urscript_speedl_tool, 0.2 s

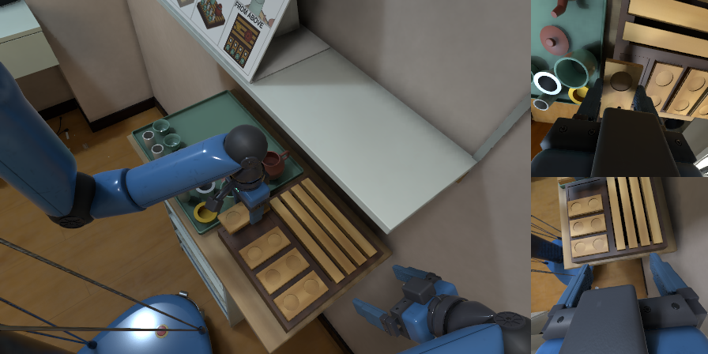R 239 614 181, -38 77 52, 81 0 59, 94. L -6 685 382, 2 100 2, 59 0 -80, 51. Base. Camera 778, 4 83 56, 100 -5 0

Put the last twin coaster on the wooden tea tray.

speedl(in_tool([0.000, 0.000, 0.000, 0.00, 0.00, 0.00]), a=5) # right
rq_move(0) # right
speedl(in_tool([-0.001, 0.073, 0.058, 0.00, -0.09, 0.04]), a=5) # left
rq_move(126) # left
set_base([0.000, 0.000, 0.00])
